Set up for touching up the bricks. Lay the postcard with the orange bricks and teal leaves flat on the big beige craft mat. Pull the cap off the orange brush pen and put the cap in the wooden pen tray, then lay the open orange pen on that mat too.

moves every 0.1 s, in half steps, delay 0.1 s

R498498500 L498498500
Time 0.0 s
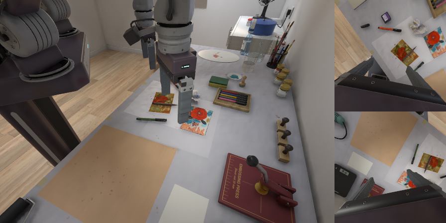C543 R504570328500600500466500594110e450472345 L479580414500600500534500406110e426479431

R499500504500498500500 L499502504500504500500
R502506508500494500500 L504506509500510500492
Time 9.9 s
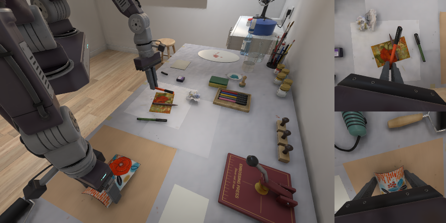C543 R452619291500600501408500540093e442490307 L484606402513598489436500424009e434491425

R498502502498500500517
hold
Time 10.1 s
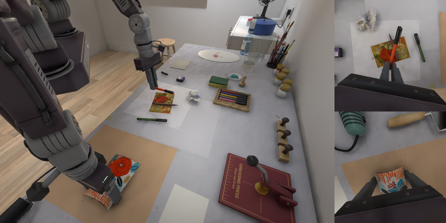C543 R453621291500600500408500540093e442492307 L484606402513598488435500424009e434491425

R498498500
hold
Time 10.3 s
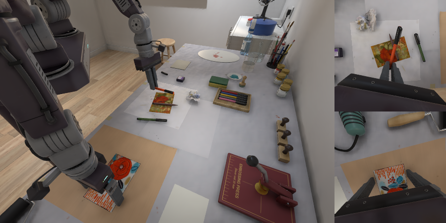C543 R452621291500600500408500540110e442492307 L484606402513598488435500424009e434491425

hold
hold
R498478502
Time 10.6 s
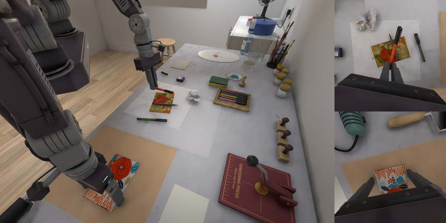C543 R452621291500600500408500540110e442492307 L484606402513598488435500424009e434491425

R501456504500498500497
R510440518502492500507
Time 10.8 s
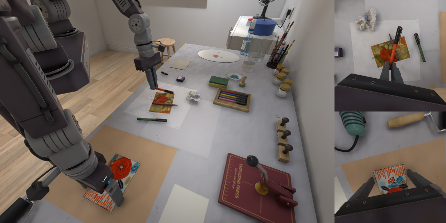C543 R452620291500600500408500540110e442490307 L484606402513598489435500424009e434491425

R520434539504486499490
R538446562504476499491
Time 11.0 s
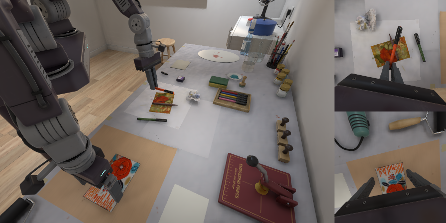C543 R453613293500600500407500538107e441485311 L483606402513598489435500424009e434491425

R550466583506468499483
R557478594506462499500
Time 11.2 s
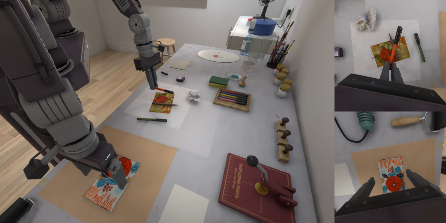C543 R457607299500600501405500530098e442480317 L483606402513598489435500424009e434491425

R557480596506462499491
R557480596508462498500
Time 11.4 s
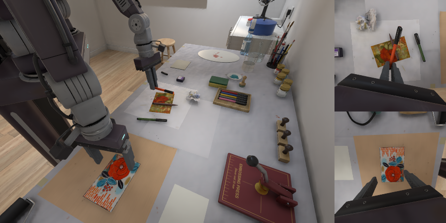C543 R463605308500600502401500517090e445478323 L484606402513598489435500424009e434491425

R556480599508462498491
R558480598508462498500
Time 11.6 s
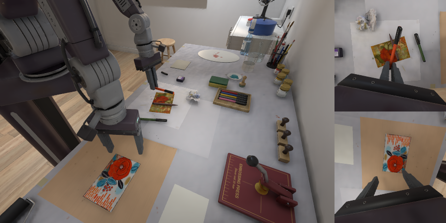C543 R469603318499600504400499503081e449476330 L484606402513598489435500424009e434491425

R558480598508460500492
R558480598508460500500
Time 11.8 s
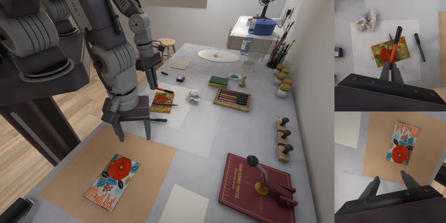C543 R475601328499600506401499489072e451475337 L484606402513598489435500424009e434491425

R555480597508462500491
R555480597508462500500
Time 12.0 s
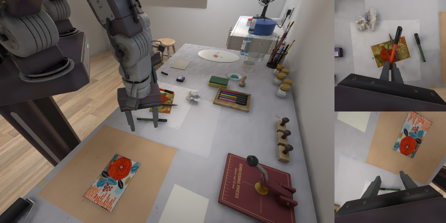C543 R481599338497600507403499474064e454475343 L484606402513598489435500424009e434491425

R555480597508462500491
R555480597508462500500
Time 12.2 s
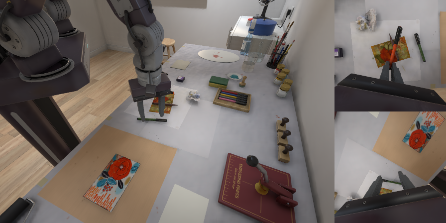C543 R487597348495599509408499461055e456476349 L484606402513598489435500424009e434492425

R555478597509462502492
R556480599507462503500
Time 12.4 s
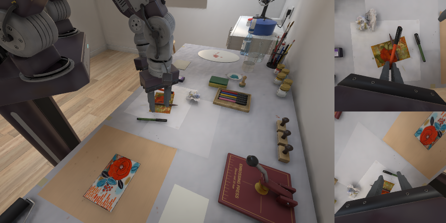C543 R493595358493599510414499449046e458477354 L484606402513598489435500424009e434491425

R553482597507462503494
R541494585507468503500
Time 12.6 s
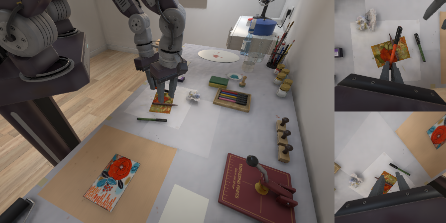C543 R499593368490599510422499437038e461480360 L484606402513598489435500424009e434491425

R522508573504476501500
R499528555504486499500
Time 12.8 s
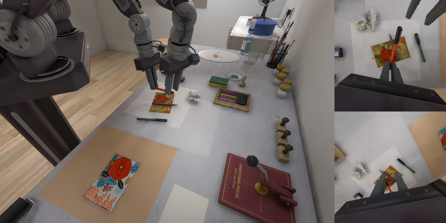C543 R504592377487599510431498428032e464484365 L484606402513598488435500424009e434491425

R482542539
R478540521
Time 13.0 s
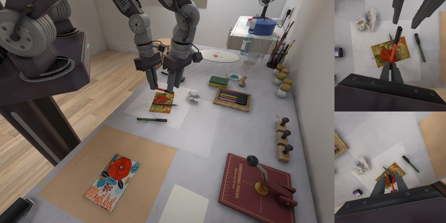C543 R505595383486598510435499424032e466486368 L484606402513598488435500424009e434491425

R486530511
R495516505
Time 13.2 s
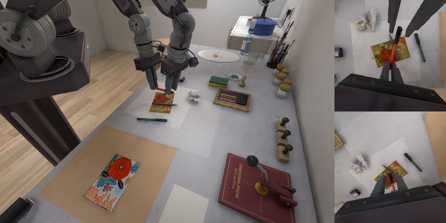C543 R502599386486598511435499424032e466488370 L484606402513598488435500424009e434491425

hold
hold
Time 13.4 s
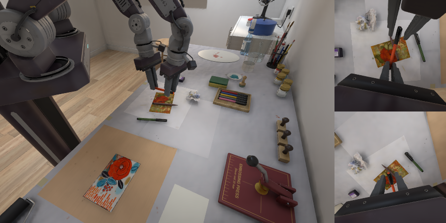C543 R502602386486598511435500424032e467489370 L484606402513598488435500424009e434491425

hold
R496498501500500500468
hold
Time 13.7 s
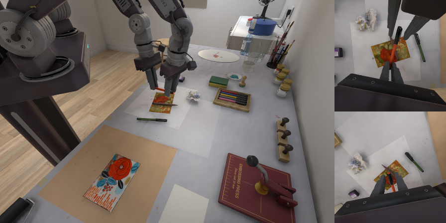C543 R502602386487598511435500424032e467489370 L484606402513598488435500424009e434491425

hold
hold
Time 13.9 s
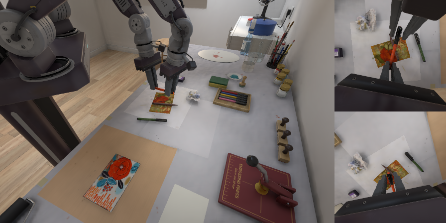C543 R502602386486598511435500424014e467489370 L484606402513598488435500424009e434491425

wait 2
R504496497
R511494492
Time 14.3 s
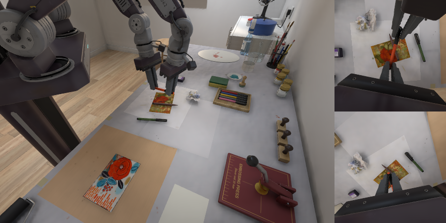C543 R502602386486598511435500424014e467489370 L484606402513598488435500424009e434491425

R521492481
R531490473
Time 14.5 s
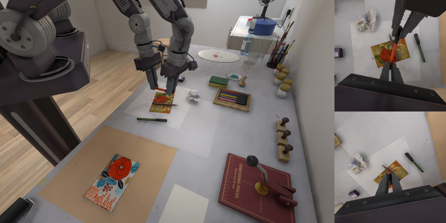C543 R503601386486598511435500424014e468489369 L484606402513598488435500424009e434491425

R537490470
R535490472
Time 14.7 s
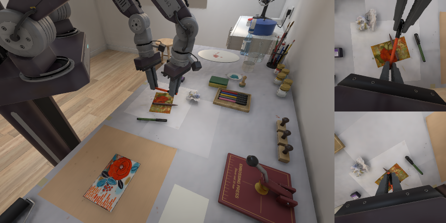C543 R506600383486598511435500424014e469491368 L484606402513598488435500424009e434491425

R522494479
R509496492
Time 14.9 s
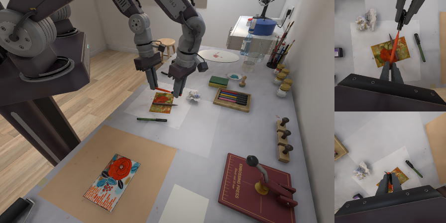C543 R510600379486598512435500424014e470493366 L484606402513598488435500424009e434491425

hold
hold
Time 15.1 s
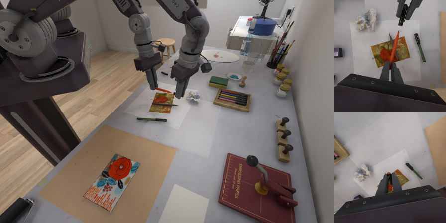C543 R512599378486598512435500424014e471493365 L484606402513598488435500424009e434491425

R498498500
R500498500500500498500
